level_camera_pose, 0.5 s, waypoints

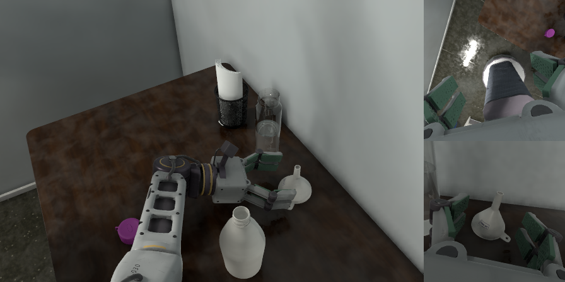R 94 663 510, 95 26 14, 15 0 -99, 88. L -545 219 573, 0 100 0, 94 0 -33, 112. Camera 711, -5 72 69, 100 8 0
R524666377595526514515500401088 L364555393500600500594500467112

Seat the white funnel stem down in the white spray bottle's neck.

R525666378
